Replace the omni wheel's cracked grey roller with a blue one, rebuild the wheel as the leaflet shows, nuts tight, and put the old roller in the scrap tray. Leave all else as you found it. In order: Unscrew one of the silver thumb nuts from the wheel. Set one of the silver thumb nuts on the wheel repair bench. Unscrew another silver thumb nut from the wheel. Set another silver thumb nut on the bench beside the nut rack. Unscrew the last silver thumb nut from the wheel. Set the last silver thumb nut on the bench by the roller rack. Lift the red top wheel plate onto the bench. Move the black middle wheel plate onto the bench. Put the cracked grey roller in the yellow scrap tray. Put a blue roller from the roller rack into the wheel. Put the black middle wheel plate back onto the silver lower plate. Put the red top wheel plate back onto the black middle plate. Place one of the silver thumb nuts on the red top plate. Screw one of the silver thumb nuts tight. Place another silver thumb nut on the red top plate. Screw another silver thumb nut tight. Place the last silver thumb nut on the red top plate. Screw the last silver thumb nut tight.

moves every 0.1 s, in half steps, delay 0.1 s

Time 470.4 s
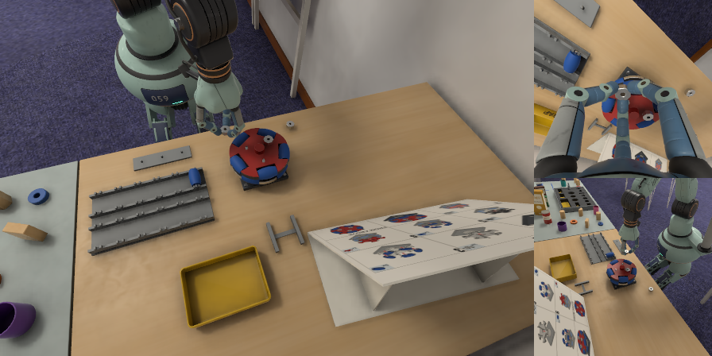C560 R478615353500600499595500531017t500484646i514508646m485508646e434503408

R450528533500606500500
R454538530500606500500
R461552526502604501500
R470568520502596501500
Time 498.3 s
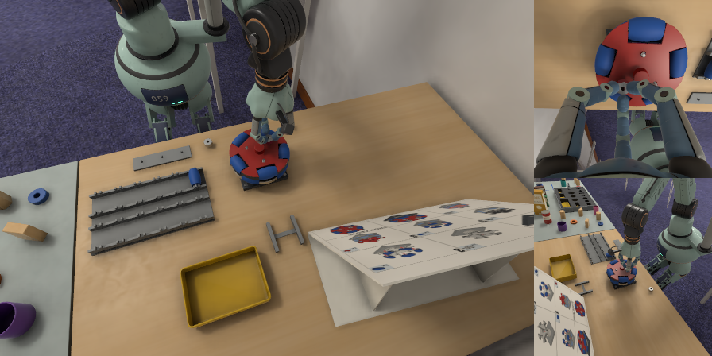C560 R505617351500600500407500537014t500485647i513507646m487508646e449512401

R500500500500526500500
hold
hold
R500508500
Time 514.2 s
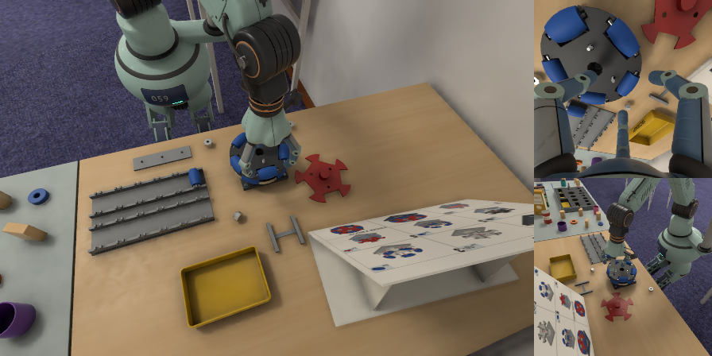C560 R504618333502600493531493405080t500452646i541524646m459524647e450517395

R500532498500502500500
R500538498
R500534498
R500526500
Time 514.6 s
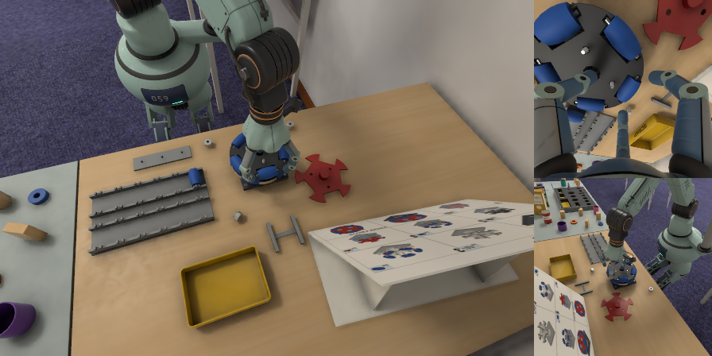C560 R504624333502600493530493405080t500452646i541524646m459524647e451519393

R500520500t500505500i496497500m504498500
hold
R500504500t500505500i496497500m504498500
Rt500501500i499500500m501500500
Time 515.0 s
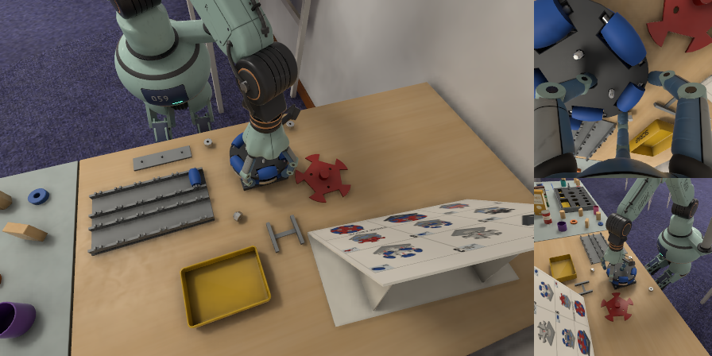C560 R504628333502600493530493405074t500455646i538522646m461522647e452521392

Rt500507499i492495499m509495498
Rt500514497i483490496m517490495
Rt500519496i478487493m522487493
R502498500507500502500t500519496i481487494
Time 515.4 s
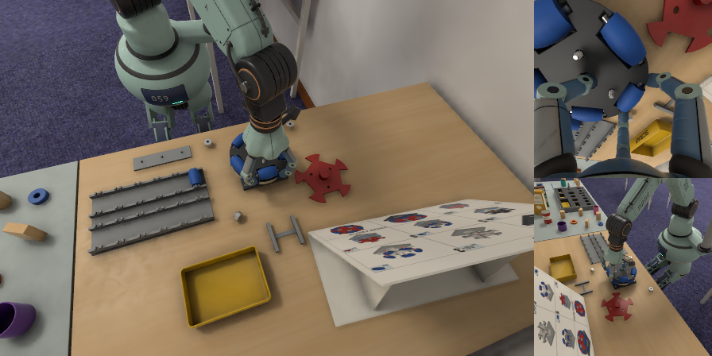C560 R504628333502600493530493405067t500456646i533521646m466521646e452521392

R502494500514500505500t500520496i485486495m515486495
R500488500t500518496i489486496m511486496
R500484500504500501500t500517496i492487496m507487497
R499478502t500515497i495488498m504487498
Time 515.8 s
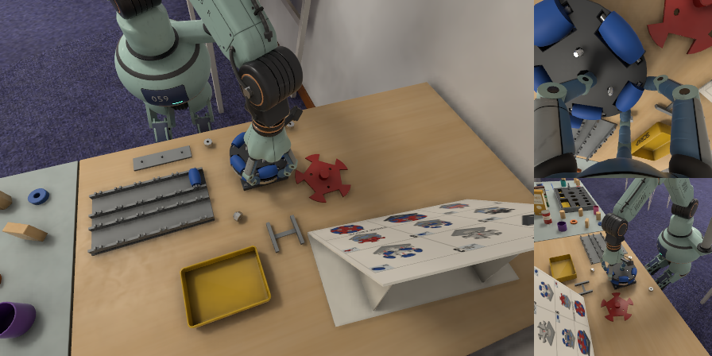C560 R504627333500600499531499405062t500455647i530521645m471521645e453523390

R499476502i496488498m503488498
R500474502t500514497i497488498m503488498
R500470502m503488498
R500466502t500516497i496487498m504487498
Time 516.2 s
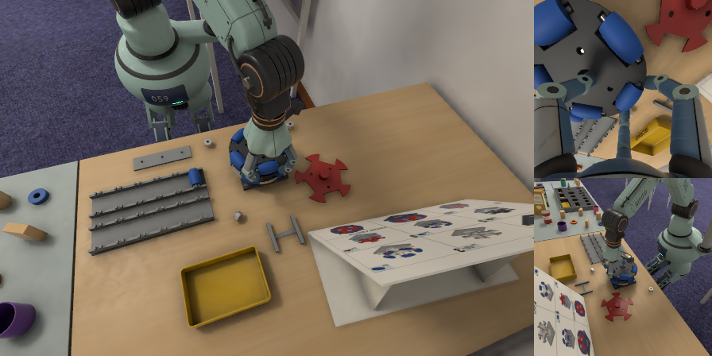C560 R504622333500600500531500405064t500454647i531520646m469521646e452522391

R500466502t500519496i494486497m506486497
R500478500t500520495i492485496m507485496
Ri492485496m507485496
R500498500
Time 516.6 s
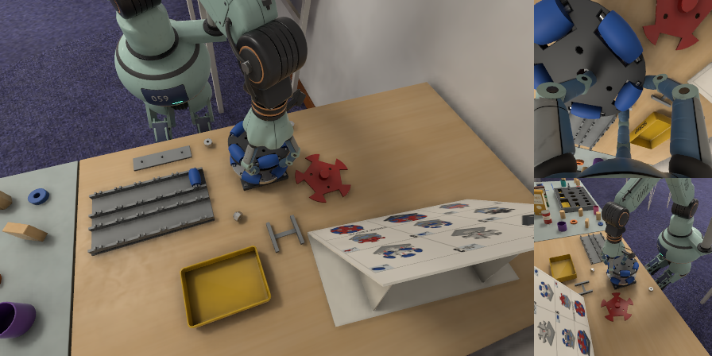C560 R504617333500600500531500405063t500453647i530519645m469519645e451520392

R500496500i493485496m507485496
R503492503t500522495i494485496
R521484519502508500500
R544476536502518500500m506486497
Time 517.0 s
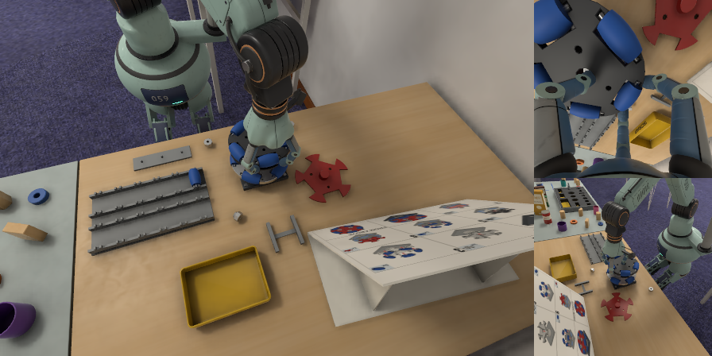C560 R505616334500600500530500405063t500452647i530518645m469518645e451520393

R562478551504526501500
R572488558504530501500i495485496m505485497
R579498563504532501500
R577504563504532499500
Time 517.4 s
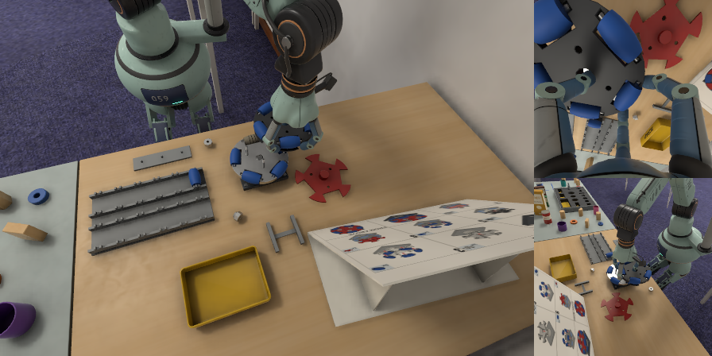C560 R518613345500600501510501401063t500452647i530518645m469518645e456520396

R577512563504534499500
R575518562504534501500
R572530558504534501500
R567540553504534499500
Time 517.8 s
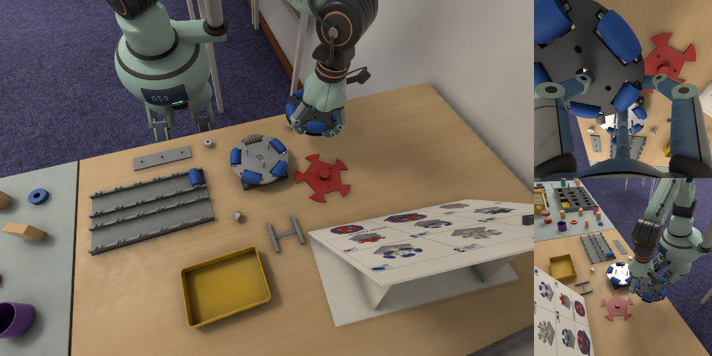C560 R535617359500600503485503401063t500452647i530518645m469518645e465524400

R554554542504532499500
R536566530504526499500
R518568514502516500500
R503560503502508500500
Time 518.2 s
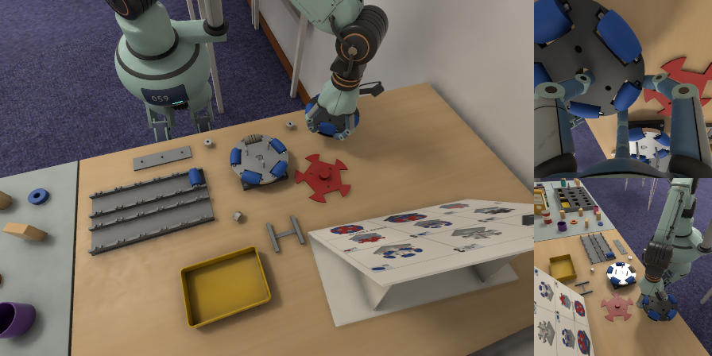C560 R546630367501600505464505407063t500452647i530518645m469517645e474532401

R498540500
R498520500
R500508500
R500506500500500498500t500517497i495493498m506493498
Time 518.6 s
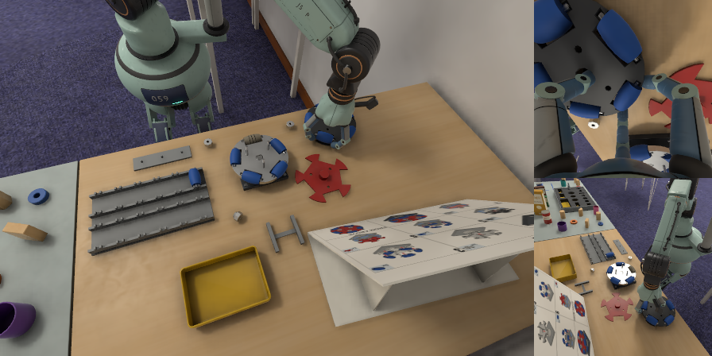C560 R546638367501600505462505408063t500452647i530518645m469518645e477536400

Rt500506499i499496499m501496499
Rt500499500i501500500m499500500
Rt500497500i503501500m497501500
Rt500495500i505502500m495502500
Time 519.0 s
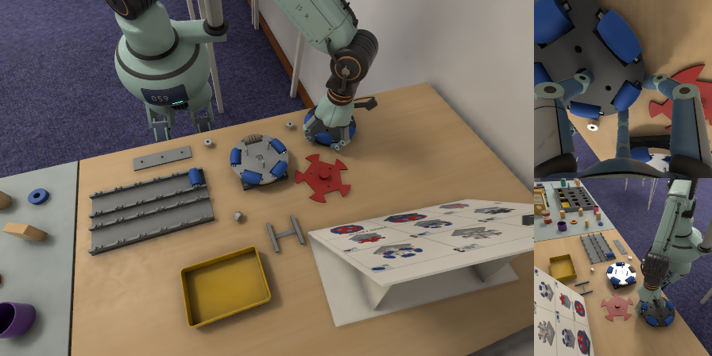C560 R546638367501600504462505408066t500450647i531519645m468519646e477536400

Rt500493500i514507501m487507501
Rt500495500i512506501m489506501
Rt500501500i508504501
Rt500505500
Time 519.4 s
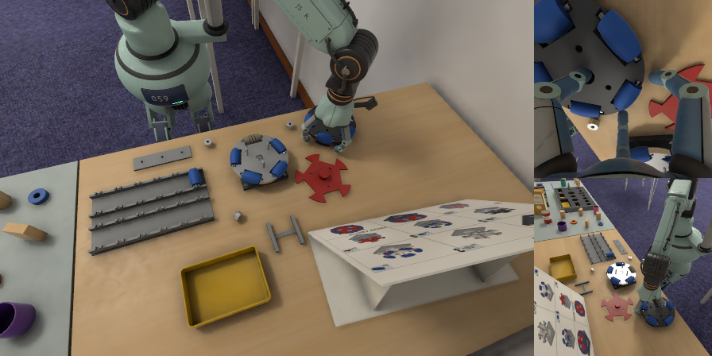C560 R546638367502600505462505408087t500444647i543525646m457525647e477536400

hold
hold
hold
R500476500
R498450499t500506500i495497500m505497500
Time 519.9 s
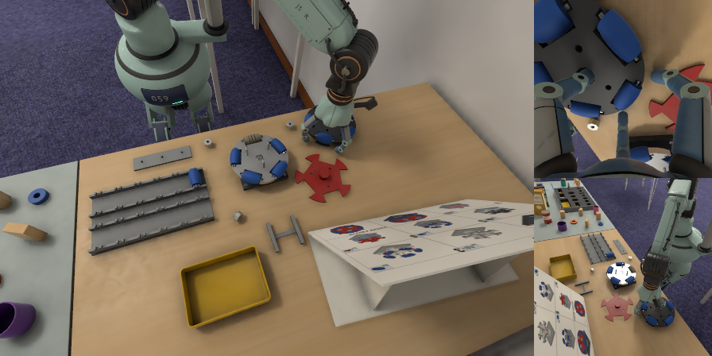C560 R546638367502600505462505408086t500449647i544525647m456525647e477536400

R484432500493494498500t500512500i490494500m510494500
R467432502486488495500t500512500i490494500m510494500
R441438502474478494500t500512500i490494500m510494500
R416450500462470495500t500505500i496498500m504498500
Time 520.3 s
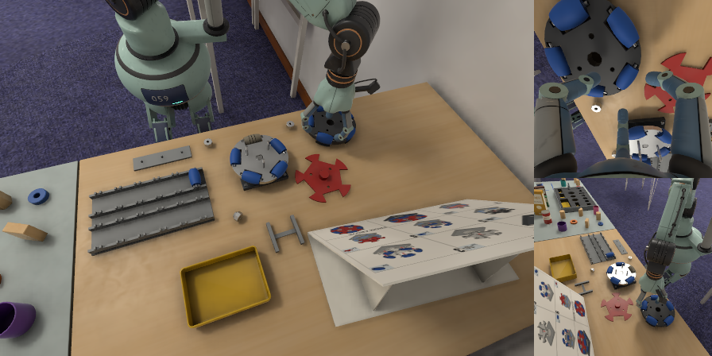C560 R542626367504600500466501406068t500459647i536521647m463521647e470526403

R403464501456466497500t500506499i493496499m507496499
R402478502454464497500t500505500i496498500m504498500
R403490501453464501500i496498500m504498500
R403498501454466505500t500503499i495497499m504497499
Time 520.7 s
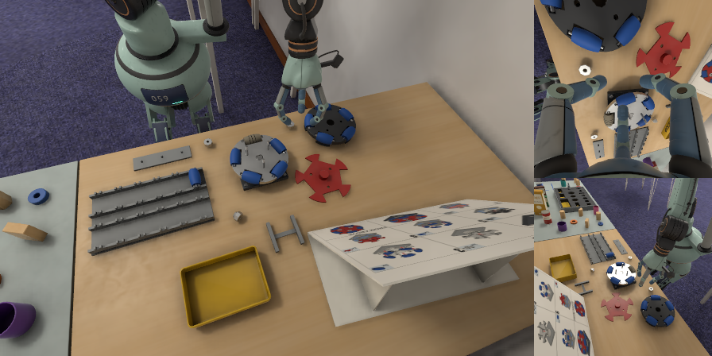C560 R520617366513593467492468406050t500468646i529517646m471517646e448505415

R408508502456470507500t500501500i498499500m502499500
R412516501456472507500
R421530499459476508500t500499501
R432546500463480509500
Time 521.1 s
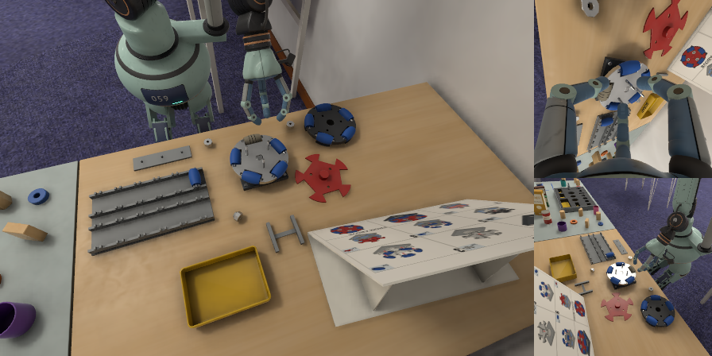C560 R503618366518581445511442419045t500470646i526515646m473515646e440500419

R459540500477486506500
R485520499
R498504500496500501500
hold
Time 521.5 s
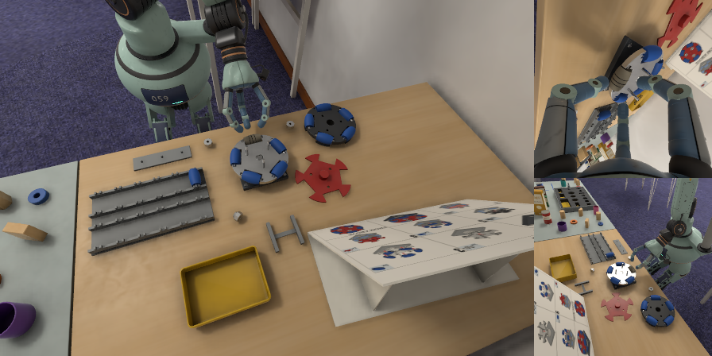C560 R493625365522571433522430432046t500469647i527515646m473516646e443502416

R502500500500500500500
hold
hold
R503506495
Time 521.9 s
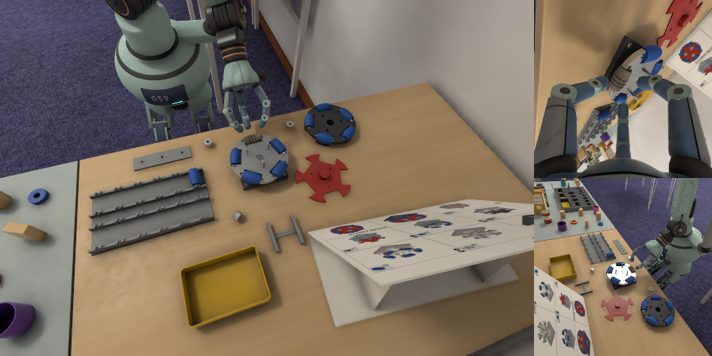C560 R493625365522571433522429433046t500469647i527515646m473516646e444503416

R507516486500498500500
R507522480
R507522478
R506518482
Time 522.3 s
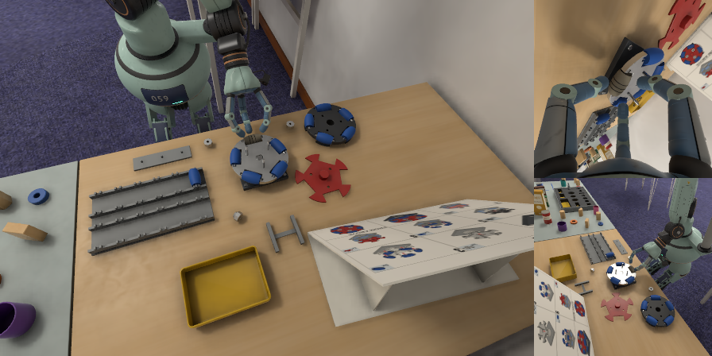C560 R495628363522571433523429433046t500469647i527515646m473516646e446505414

R505514486t500502500
R502508493t500506500i496498500m504498500
hold
R500500500t500506500i496498500m504498500
